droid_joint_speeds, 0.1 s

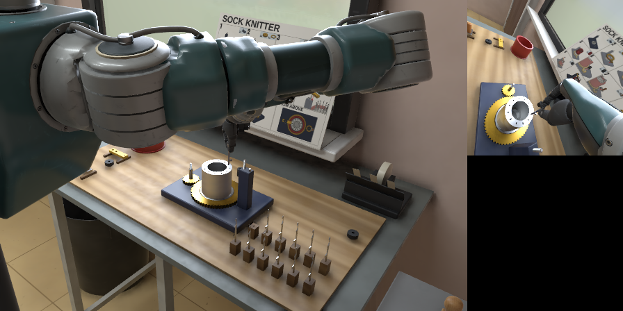R joints 97 44 -122 111 -138 29 -124, 539 -50 167, 12 5 -99, 74 66 12, 0, tips 15 40 124, 17 55 126, 6 45 63, -10 43 56, -22 42 51. Torso joints 805. Base. Camera -275 -455 636, 79 38 -48, 45 -89 4

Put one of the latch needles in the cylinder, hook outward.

[0.02, 0.00, -0.01, 0.00, 0.03, -0.01, -0.02, 1.00, -0.003, -0.023, 0.004, -0.005, 0.023, 0.000, 0.000, 0.000, 0.011, 0.000, -0.011, 0.022, -0.002, -0.005, 0.009, 0.000, 0.000, 0.000, 0.00]
